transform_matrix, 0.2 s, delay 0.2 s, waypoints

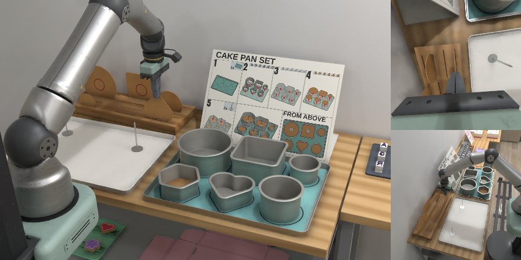R 666 -3 972, 0 0 -100, -100 7 0, 0. Base. Camera -776 -733 1736, 81 33 -49, 36 -93 -3
matrix: -0.075 -0.997 -0.001 0.666 -0.997 0.075 -0.001 -0.003 0.001 0.001 -1.000 0.972; gripper: 0.000
base: 0.000 0.000 0.000

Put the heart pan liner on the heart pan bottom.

matrix: -0.073 -0.997 0.000 0.662 -0.997 0.073 -0.002 -0.006 0.002 0.000 -1.000 1.018
